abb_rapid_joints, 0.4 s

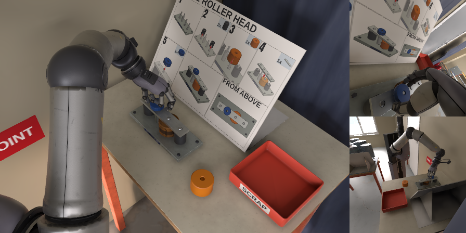R joints 137 -11 11 78 -36 -73 124, 540 -131 85, 1 0 -100, -6 -100 0, 46, tips 13 10 104, 20 68 106, 5 69 106, -8 34 55. Torso joints 665. Base. Camera -60 -356 747, 64 19 -75, 28 -96 0
MoveAbsJ [136.5,-11.0,10.5,78.4,-36.1,-73.4,124.4], vmax, fine, tool0;
g_MoveTo 45.9;
Set_thumb [12.6,10.0,104.4];
Set_index [19.7,68.4,105.6];
Set_middle [4.7,68.6,105.8];
Set_ring [-8.4,33.8,55.2];
Set_torso [665.1];
Set_base [0.0,0.0,0.0];

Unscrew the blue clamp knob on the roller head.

MoveAbsJ [119.5,-10.0,3.4,47.7,-15.5,-104.0,151.7], vmax, fine, tool0;
Set_thumb [12.2,10.2,104.5];
Set_index [19.7,68.2,105.6];
Set_middle [4.7,68.4,105.8];
Set_ring [-8.4,33.8,55.3];
Set_torso [664.0];
Set_base [-0.1,0.0,0.0];
